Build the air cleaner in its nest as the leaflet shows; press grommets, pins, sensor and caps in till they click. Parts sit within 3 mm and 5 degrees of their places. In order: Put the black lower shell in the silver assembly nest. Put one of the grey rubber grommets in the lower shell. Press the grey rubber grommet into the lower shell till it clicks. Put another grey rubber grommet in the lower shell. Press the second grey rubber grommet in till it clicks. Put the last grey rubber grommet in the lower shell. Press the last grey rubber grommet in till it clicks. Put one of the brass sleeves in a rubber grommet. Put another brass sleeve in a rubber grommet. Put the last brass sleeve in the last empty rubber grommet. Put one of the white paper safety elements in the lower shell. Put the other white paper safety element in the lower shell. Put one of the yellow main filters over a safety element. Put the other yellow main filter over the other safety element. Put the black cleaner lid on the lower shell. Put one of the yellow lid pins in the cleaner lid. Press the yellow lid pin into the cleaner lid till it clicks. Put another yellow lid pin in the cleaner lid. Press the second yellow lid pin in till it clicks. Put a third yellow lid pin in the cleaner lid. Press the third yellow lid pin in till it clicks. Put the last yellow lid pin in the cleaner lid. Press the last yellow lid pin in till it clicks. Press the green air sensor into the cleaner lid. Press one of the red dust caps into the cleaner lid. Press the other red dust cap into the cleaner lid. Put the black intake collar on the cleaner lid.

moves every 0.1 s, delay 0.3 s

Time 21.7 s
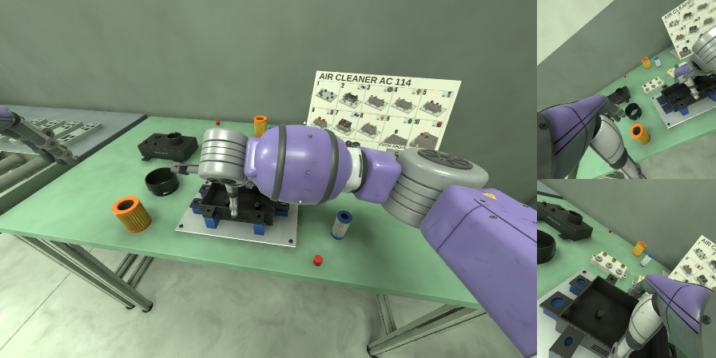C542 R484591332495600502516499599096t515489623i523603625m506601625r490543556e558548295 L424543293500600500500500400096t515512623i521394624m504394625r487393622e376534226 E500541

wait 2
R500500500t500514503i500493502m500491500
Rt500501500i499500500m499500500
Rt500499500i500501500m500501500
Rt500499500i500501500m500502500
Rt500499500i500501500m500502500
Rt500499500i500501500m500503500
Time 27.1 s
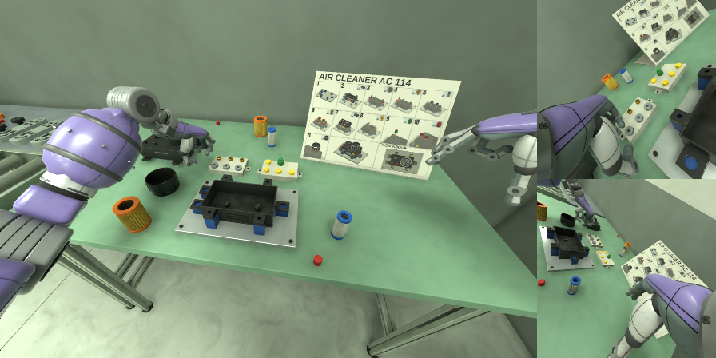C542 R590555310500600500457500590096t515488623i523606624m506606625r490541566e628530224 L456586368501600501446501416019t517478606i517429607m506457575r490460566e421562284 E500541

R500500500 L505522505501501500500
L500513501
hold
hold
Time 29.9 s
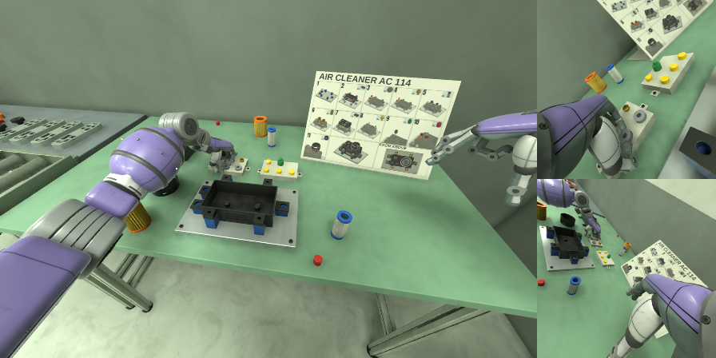C542 R590555310500600500457500590096t515488623i523606624m506606625r490541566e628530224 L466602376501600502444502417009t517471606i518437607m506457573r490460565e430565287 E500541

L497472489499499501500m500500497
L495475478497498501500t500495498m500500497r500500497
L491482466496497502500
L490491458496497502500m500500497r500499497e469508480
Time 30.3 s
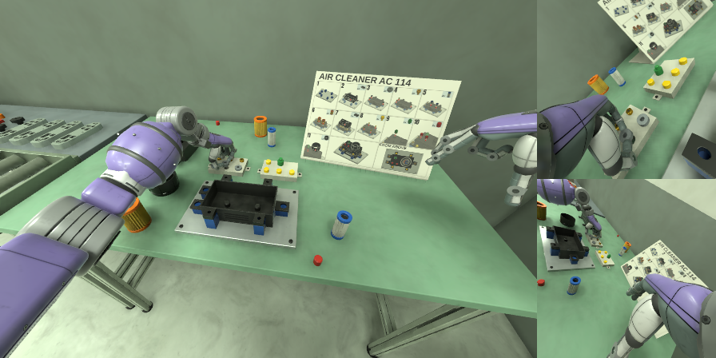C542 R590555310500600500457500590096t515488623i523606624m506606625r490541566e628530224 L466596375501600502445502417008t518470606i518438607m506457569r490459561e428563286 E500541

L489494454496497502500
L489498455495497502500m500500497r500499498
L490503460495497502500
L493508470496498501500
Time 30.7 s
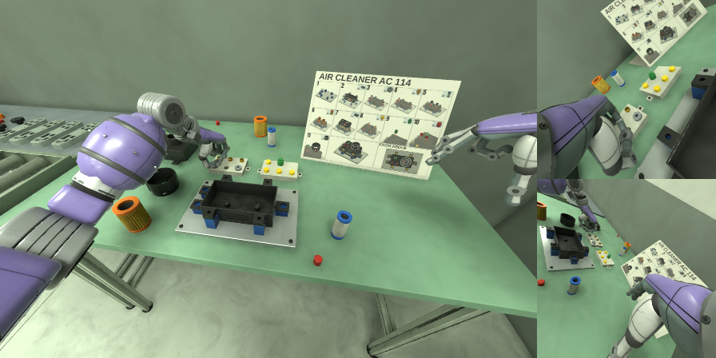C542 R590555310500600500457500590096t515488623i523606624m506606625r490541566e628530224 L462588360498600498448497414007t518469606i518438608m506457566r490459558e415566279 E500541

L496514484497499501500m500499499r500499499
L499514494
hold
hold
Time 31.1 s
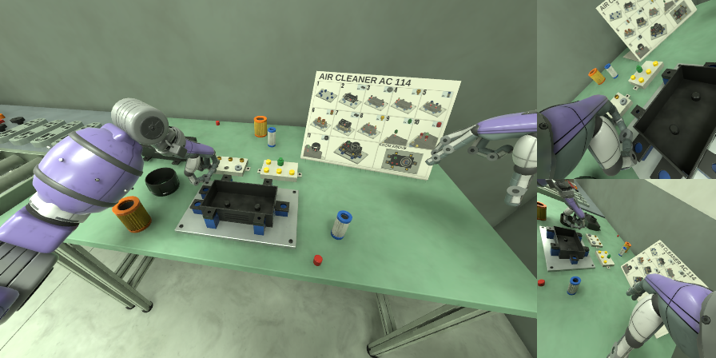C542 R590555310500600500457500590096t515488623i523606624m506606625r490541566e628530224 L458590345496600493452491413006t518469606i518438608m506457564r490458557e409570272 E500541

hold
hold
hold
hold
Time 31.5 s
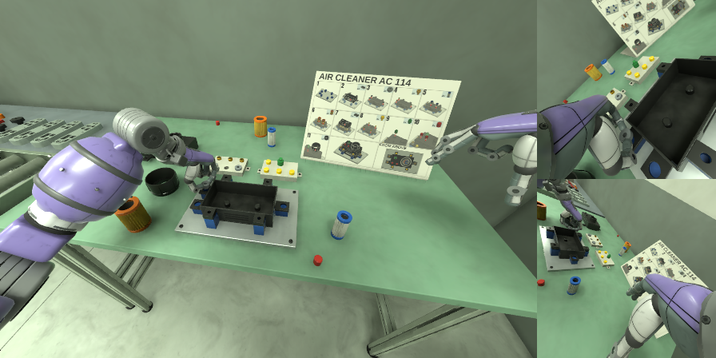C542 R590555310500600500457500590096t515488623i523606624m506606625r490541566e628530224 L458593344495600491452490413007t518469606i518437608m506456563r490457556e409570271 E500541

hold
L498502500
L497503499
hold
hold
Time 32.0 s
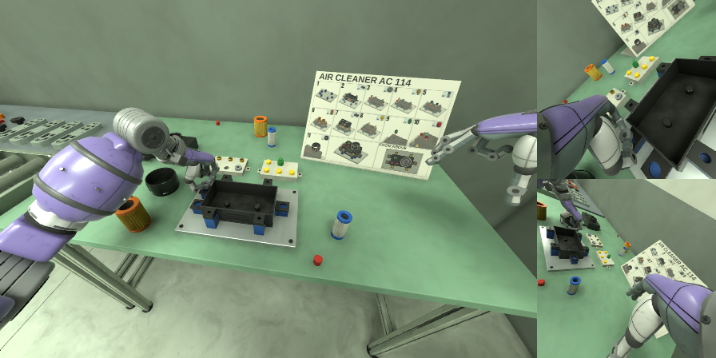C542 R590555310500600500457500590096t515488623i523606624m506606625r490541566e628530224 L458593344495600491452490413008t518469606i518436608m506456563r490457556e408570271 E500541

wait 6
L500500499
L500502499
L500504500
L500503501501500500500t499497498i501508496m500499499
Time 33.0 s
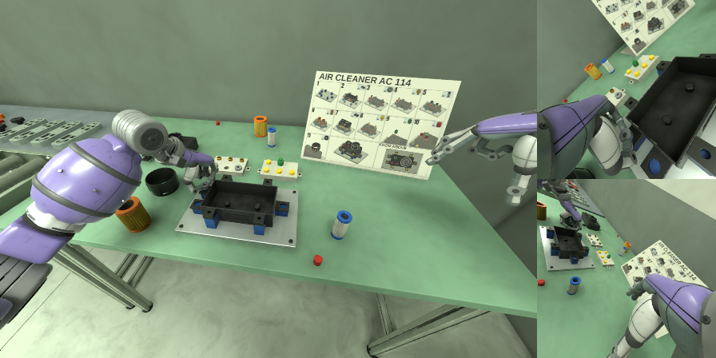C542 R590555310500600500457500590096t515488623i523606624m506606625r490541566e628530224 L457594344495600491452490413008t518469606i518436608m506456563r490457556e408570270 E500541

L500501501502500499500
L500500500503500498500
L500501500504500498500
L500502499505500498500
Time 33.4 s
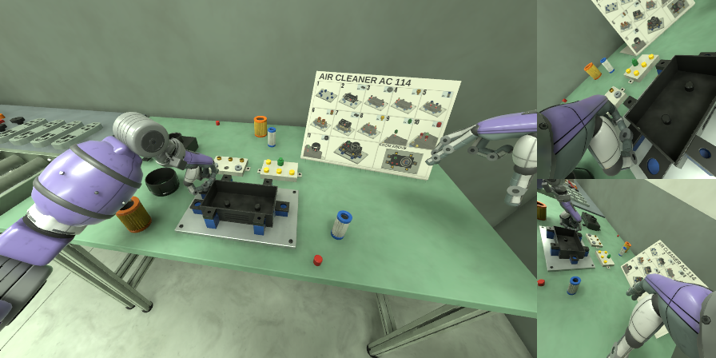C542 R590555310500600500457500590096t515488623i523606624m506606625r490541566e628530224 L458595344495600492452491413009t518470606i518436608m506455563r490457556e408571270 E500541

L500502499504500498500
L499501499
hold
hold
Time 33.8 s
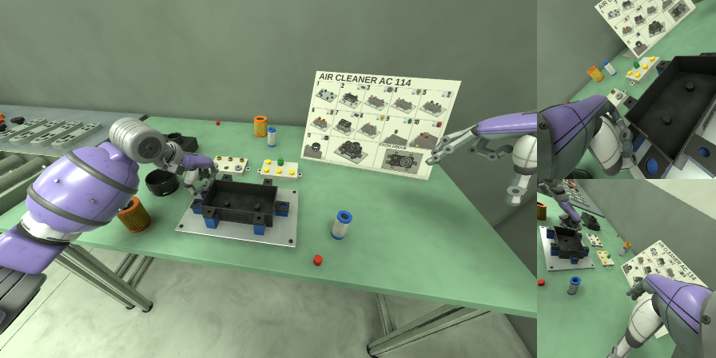C542 R590555310500600500457500590096t515488623i523606624m506606625r490541566e628530224 L458595344498600498452498412009t517470606i518436608m506455562r490457556e406573267 E500541

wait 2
Lt500498499i501504498
Lt499500500i500501500
Lt500501500i500499500
Lt500502500i500498500
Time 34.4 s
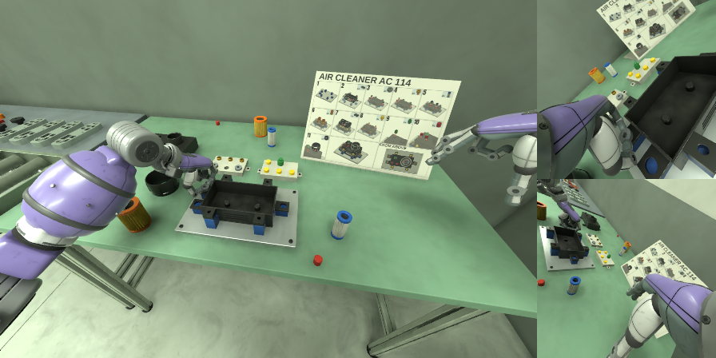C542 R590555310500600500457500590096t515488623i523606624m506606625r490541566e628530224 L457595344499600499452499412009t517470606i518436608m506455562r490457556e406573266 E500541

Lt500503500i500498500
Lt500503500i500497500
Lt499504500i499495500m500501504r500501504
Li499496500m500502507r500501505
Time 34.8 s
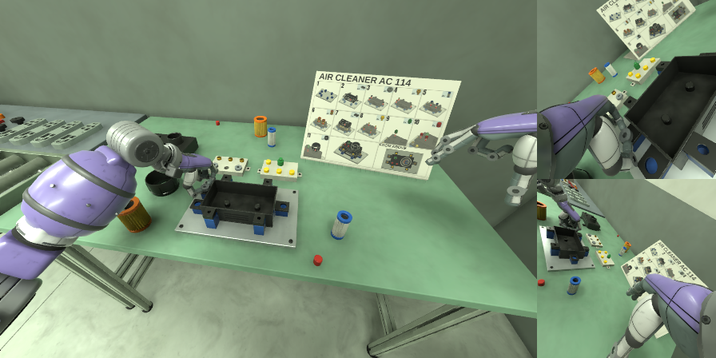C542 R590555310500600500457500590096t515488623i523606624m506606625r490541566e628530224 L457595344499600499452499412012t517472607i518434608m506455562r490457556e406573266 E500541

Lm500501508r500501505
Lm500500506r500501505
L499497498m500500505r500501505
L498491495r500501504
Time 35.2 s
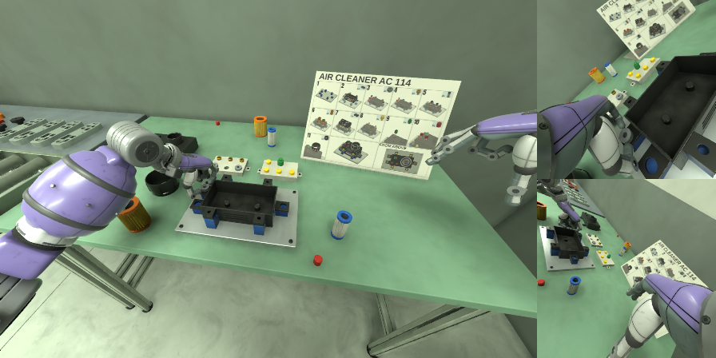C542 R590555310500600500457500590096t515488623i523606624m506606625r490541566e628530224 L457595344499600499452499412018t517476607i517430608m506457569r490458561e406573266 E500541

L496490492501500499500m500500502
L493495488
L493502488
L497507494
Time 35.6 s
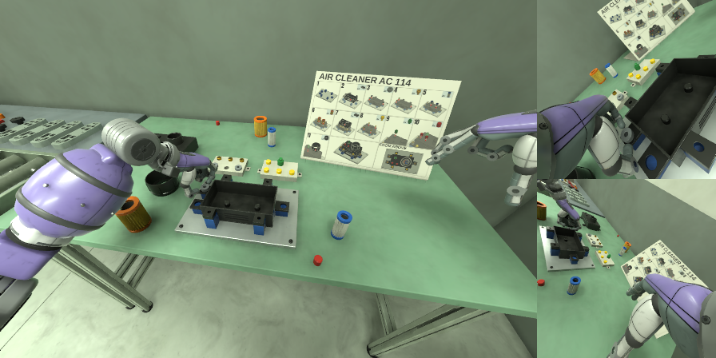C542 R590555310500600500457500590096t515488623i523606624m506606625r490541566e628530224 L457593342500600500452499412018t516476607i517430608m506457574r490460566e404572265 E500541

L499510499
L500512500
L500514499i500500501
L499516499
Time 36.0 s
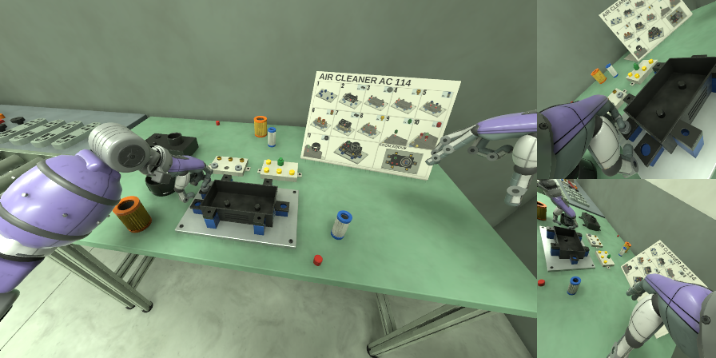C542 R590555310500600500457500590096t515488623i523606624m506606625r490541566e628530224 L455594339500600501452501412018t516476607i517430607m506457574r490460566e401573262 E500541

L499516498i499499504
hold
Li499498506
Li499497506
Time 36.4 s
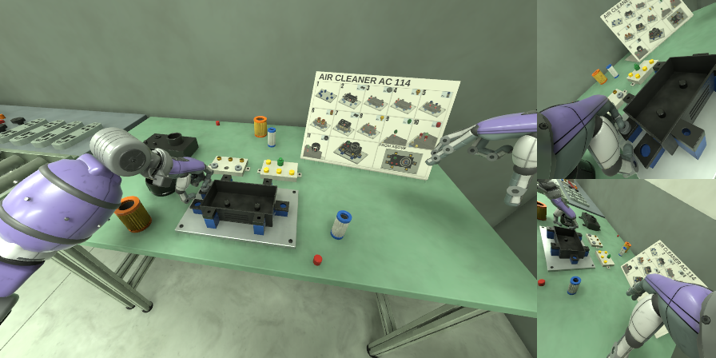C541 R590555310500600500457500590096t515488623i523606624m506606625r490541566e628530224 L455595340501600503452503412017t516476607i518431604m506457574r490460566e401573261 E500541

Li499497507
hold
Li499496507
L499511498t500502500i498494507
L499502498i498493507
L500491500i498493506
L502479505498500502500
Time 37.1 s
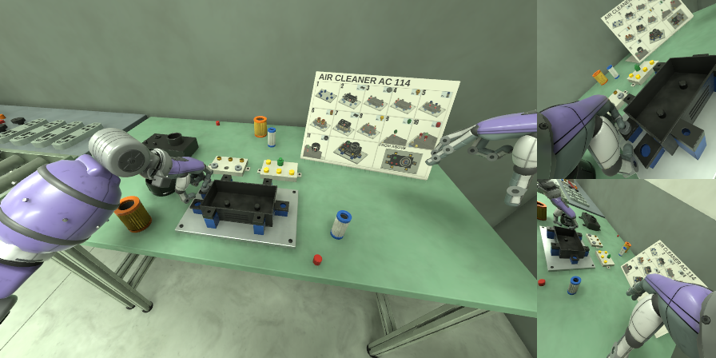C541 R590555310500600500457500590096t515488623i523606624m506606625r490541566e628530224 L455594340502600503452504412017t516476607i517431606m506457574r490460566e401573261 E500541

L510476515500501502500i500499499
L519485529502502503500i501503496
L525495541503503504500i501504495
L527501545503503505500
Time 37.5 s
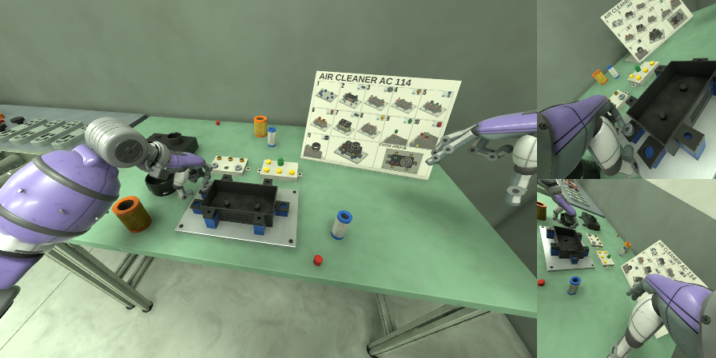C542 R590555310500600500457500590096t515488623i523606624m506606625r490541566e628530224 L456588340500600501452501412022t516478607i515424613m506457574r490460566e404570266 E500541

L527502545504503505500
L527503543505503504500
L524508540504503503500
L520518533503502503500
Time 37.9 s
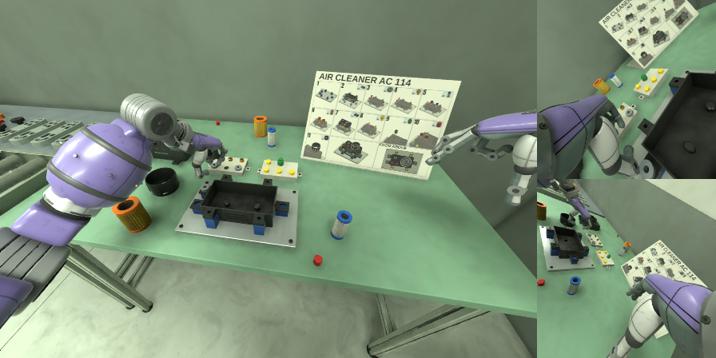C542 R590555310500600500457500590096t515488623i523606624m506606625r490541566e628530224 L466586357494600504448500415021t516478607i517429608m506457574r490460566e419566281 E500541

L513524522503501502500
L506524511
L501518503
hold
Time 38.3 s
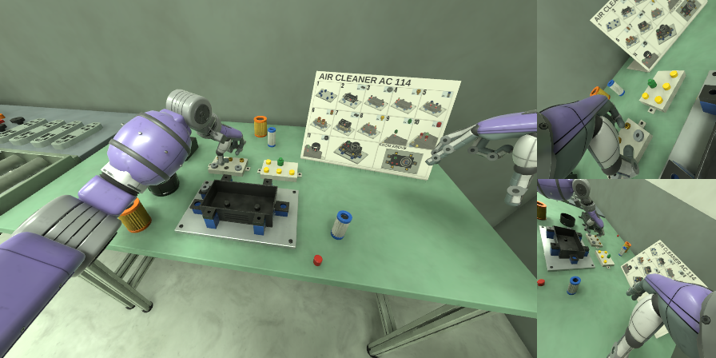C542 R590555310500600500457500590096t515488623i523606624m506606625r490541566e628530224 L476591373489599508445501417020t516478607i517429608m506457574r490460566e432564288 E500541

hold
hold
hold
hold
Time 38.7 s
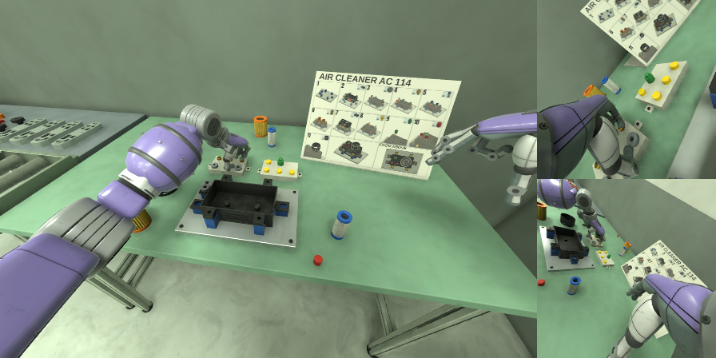C542 R590555310500600500457500590096t515488623i523606624m506606625r490541566e628530224 L476597375489599510444502417020t516478607i517429608m506457574r490460566e433566287 E500541

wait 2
L500506500500500501500
L500511499
L500513499
L500510500
L500506500500501500500
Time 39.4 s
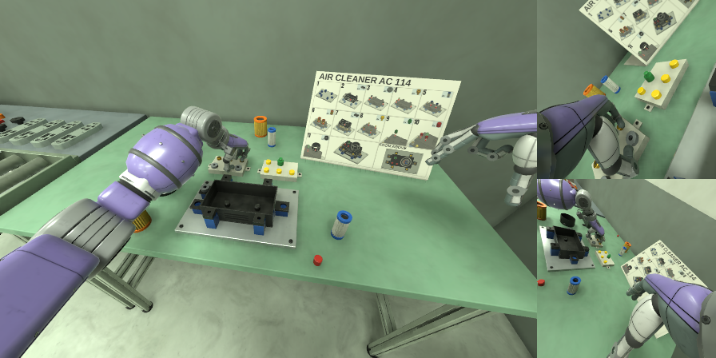C542 R590555310500600500457500590096t515488623i523606624m506606625r490541566e628530224 L476599375488599510444502417020t516478607i517429608m506457574r490460566e433567287 E500541

L500502500
hold
L500501500
Lt500498500i500502501
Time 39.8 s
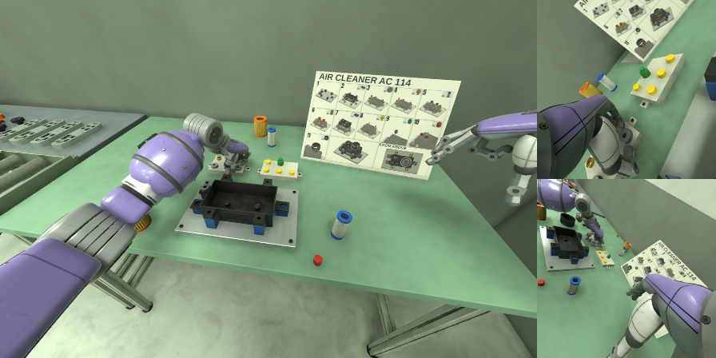C542 R590555310500600500457500590096t515488623i523606624m506606625r490541566e628530224 L476602375489599510444502417020t516478607i517429607m506457574r490460566e433568286 E500541

Lt501496500i501505501
hold
Lt501497500i501505500
Lt500497500i500505500
Li500505500
Lt500497500i500505500
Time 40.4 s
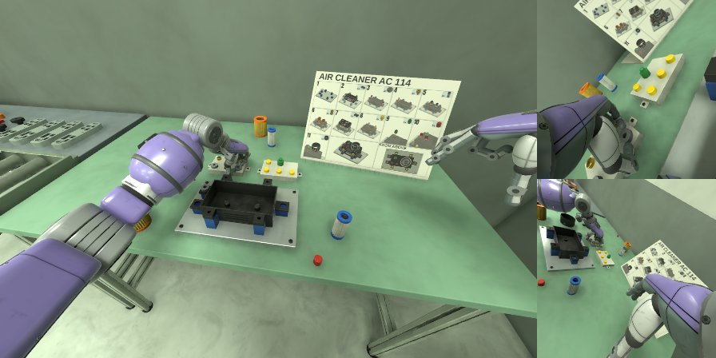C542 R590555310500600500457500590096t515488623i523606624m506606625r490541566e628530224 L476602375489599510444502417014t517474607i518434608m506457574r490460566e433568286 E500541

Lt500501500i500501500
Lt500499499i500502499m500500499r500500499
Lt501496498i501504498m500500497r500500497
L500500500
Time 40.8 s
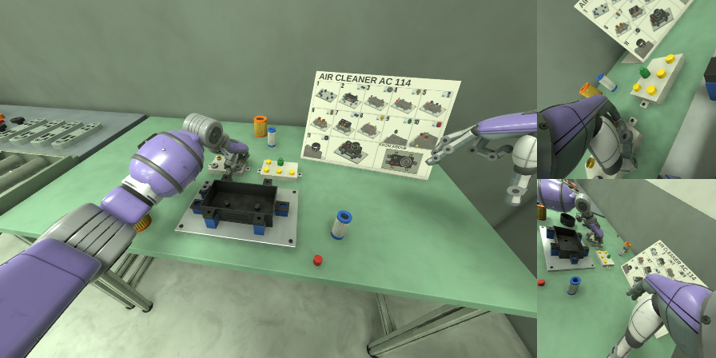C542 R590555310500600500457500590096t515488623i523606624m506606625r490541566e628530224 L476602375489599510444502417010t517472607i518437608m506457574r490460566e433568286 E500541

L500491500t501495498i501505498m500500497r500500497
L501479499500499500500t500496499i501506499m500500497r500500497
L504468495500498500500i501506498m500500497
L509463488499497501500i501506498m500500497r500500497e497486506
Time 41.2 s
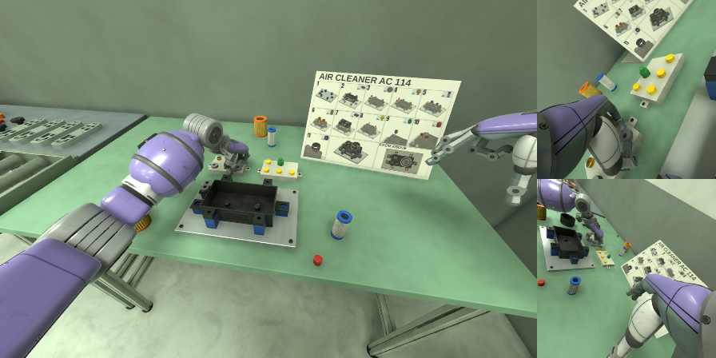C542 R590555310500600500457500590096t515488623i523606624m506606625r490541566e628530224 L476601375488599510444502417008t518470606i518438607m506456571r490460563e433567286 E500541

L518471477498496501500m500500497r500499497
L527481466497495501500
L531492460497494501500m500500497r500499498
L533495459497494501500
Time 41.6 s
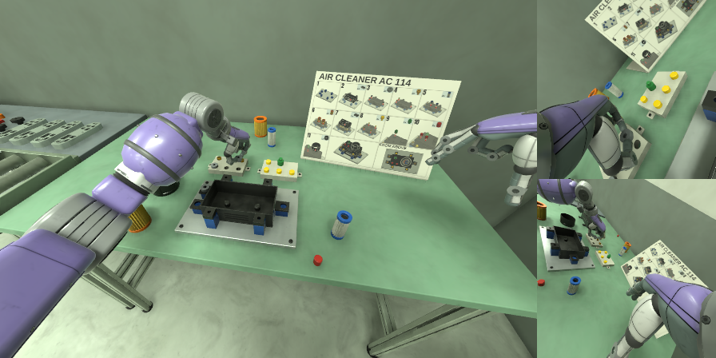C542 R590555310500600500457500590096t515488623i523606624m506606625r490541566e628530224 L481587369487599509447501415007t518470606i518438608m506456567r490459559e432563288 E500541

L534498458496493502500
L533498458496493502500i501506497m500499498r500499499
L533498459497493501500
L533500459497493501500e518500504
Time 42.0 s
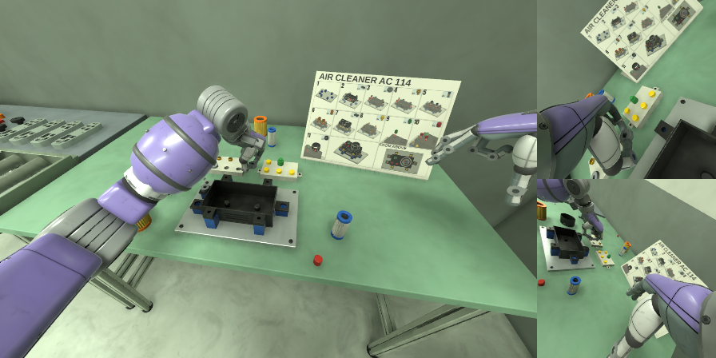C542 R590555310500600500457500590096t515488623i523606624m506606625r490541566e628530224 L494584351485599503456496410007t518469606i518438608m506456564r490458557e436567287 E500541

L530508463497495501500e510492506
L524517469497496501500e506495504
L515522481498497501500e505503499
L506521492498498500500e502508496
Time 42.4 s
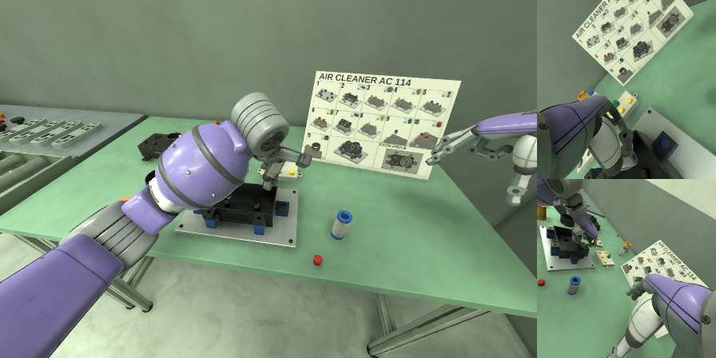C542 R590555310500600500457500590096t515488623i523606624m506606625r490541566e628530224 L507585334483599498465493407007t518469606i518438608m506455562r490458556e442567289 E500541

L502513498
hold
L500500500
hold
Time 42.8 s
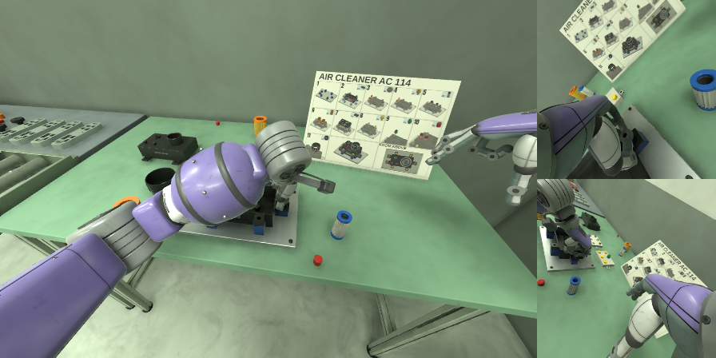C542 R590555310500600500457500590096t515488623i523606624m506606625r490541566e628530224 L511593329483598495468490406007t518469606i518438608m506455562r490458556e444569288 E500541

hold
hold
hold
L499501500
L498502499
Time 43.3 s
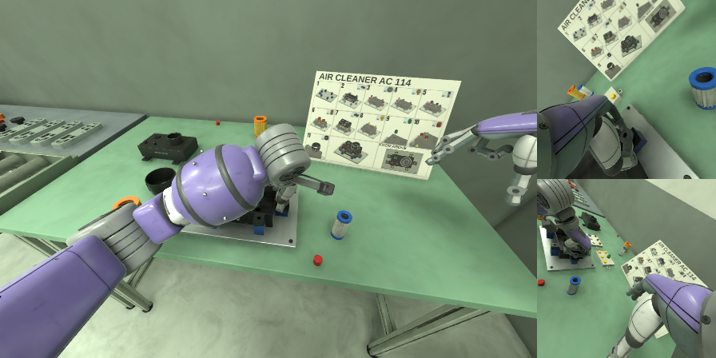C542 R590555310500600500457500590096t515488623i523606624m506606625r490541566e628530224 L511593329483598495468490406008t518470607i518437608m506455562r490458556e444569288 E500541

hold
hold
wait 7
L500502500
L500504500
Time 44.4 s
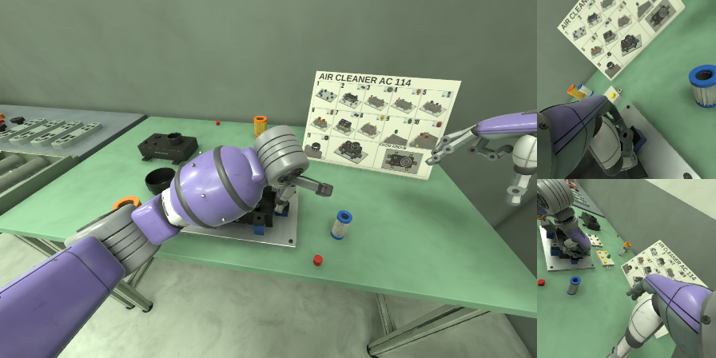C542 R590555310500600500457500590096t515488623i523606624m506606625r490541566e628530224 L511593328483598495468490406008t518470607i518437608m506455562r490458556e443570288 E500541

L500503500
L500501501501500500500
L500501501502500499500
L500502500504500498500
L500502499504500497500
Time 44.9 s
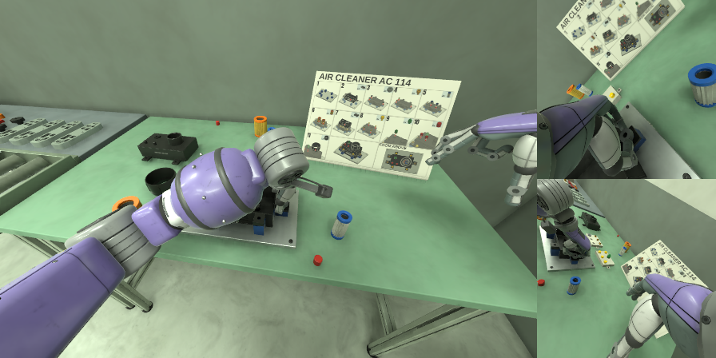C542 R590555310500600500457500590096t515488623i523606624m506606625r490541566e628530224 L511594328483598495468490406008t518470607i518437608m506455562r490458556e443570287 E500541

L499502499503500498500
L500501499502500499500
L500501500t498497498r500499499
hold
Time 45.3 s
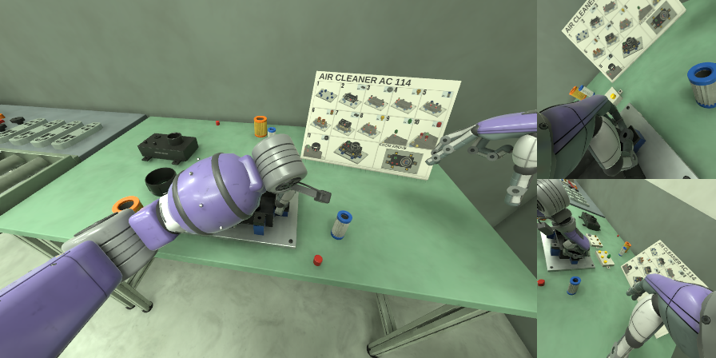C542 R590555310500600500457500590096t515488623i523606624m506606625r490541566e628530224 L511595329486599500467496406009t518470607i518437608m506455562r490458556e441572286 E500541

hold
hold
Lt500498499i501504498
Lt501500500i500500501
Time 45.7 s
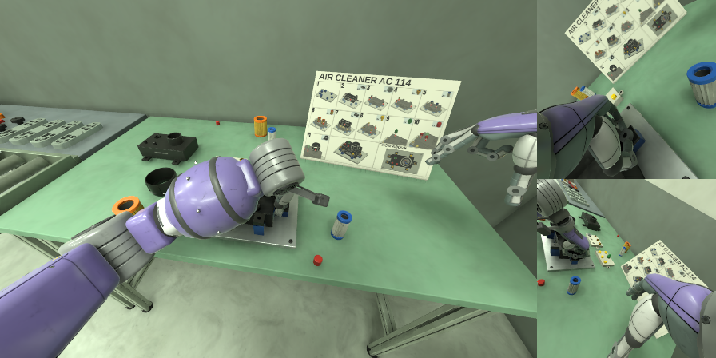C542 R590555310500600500457500590096t515488623i523606624m506606625r490541566e628530224 L511595328487599502467497406009t517470607i518437608m506455562r490457555e440572286 E500541

Lt500501500i500499500
Lt500502500i500498500
Lt499503500i499498499
Lt499503500i499497499
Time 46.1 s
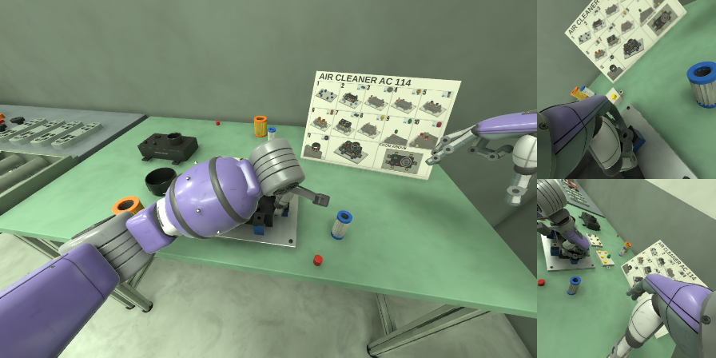C542 R590555310500600500457500590096t515488623i523606624m506606625r490541566e628530224 L511595328487599502467497405010t518471607i518436609m506455562r490457555e440572286 E500541

Lt499505500i499495500m500501504r500502504
Lt500503500m500501506r500503506
Lm500500506r500502507
Li500499500m500500506r500501506
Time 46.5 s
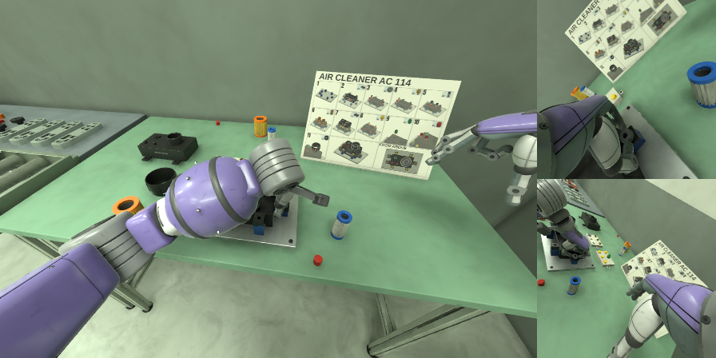C542 R590555310500600500457500590096t515488623i523606624m506606625r490541566e628530224 L511595329487599502467497405015t517474607i517433608m506455562r490457555e440572286 E500541

L500497498t500500499m500500506r500500504
L498492494501500501500r500500503
L497490490502500501500
L496495486502499501500
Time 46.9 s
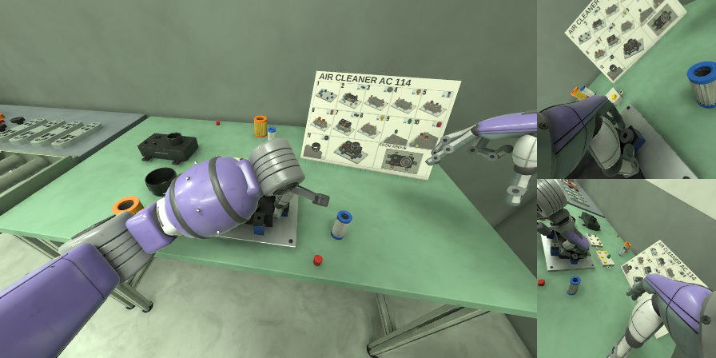C542 R590555310500600500457500590096t515488623i523606624m506606625r490541566e628530224 L511595328487599502467497405018t517477607i517430608m506456571r490460564e440572286 E500541

L496502487
L498507494501500500500
L499510499
L500511500
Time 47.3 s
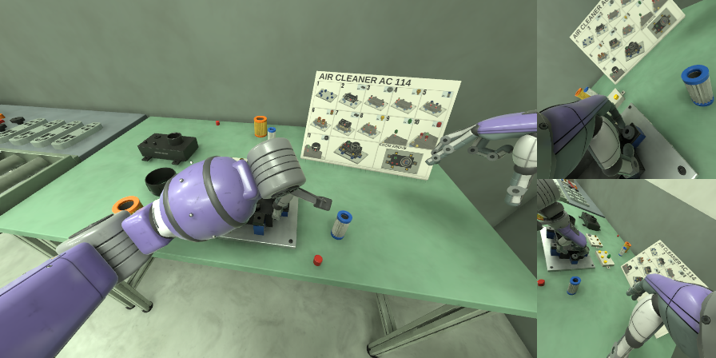C542 R590555310500600500457500590096t515488623i523606624m506606625r490541566e628530224 L510592324486599504468499405018t517477606i517430608m506456574r490459566e439572285 E500541

L500513499
L500514499
L500515498i499498504
hold
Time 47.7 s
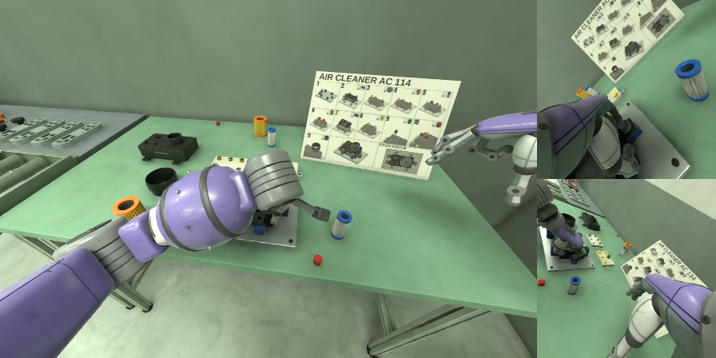C542 R590555310500600500457500590096t515488623i523606624m506606625r490541566e628530224 L509594324486599506468502405018t517477606i517431605m506456574r490459566e438574284 E500541

Li499497506
hold
Li499496507
Li498496508
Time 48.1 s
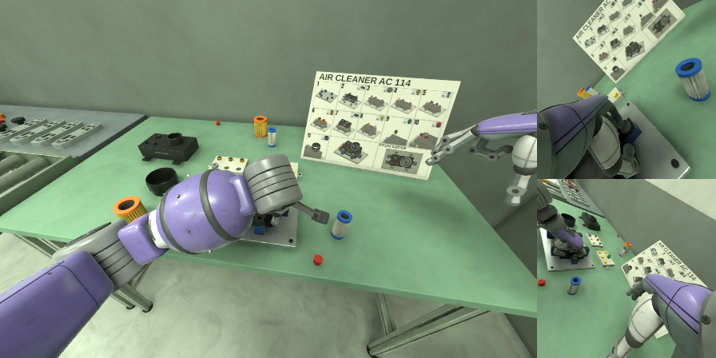C541 R590555310500600500457500590096t515488623i523606624m506606625r490541566e628530224 L509595324487599508468503405017t517477606i518432604m506456574r490459566e438574284 E500541

Li498495508
L500508498t500501500i498493508
L499500498i498492508
L498488500i498491507
L497477503498501501500e501485510
L491471510498502499500i500499499
L479473521499503498500i501504495
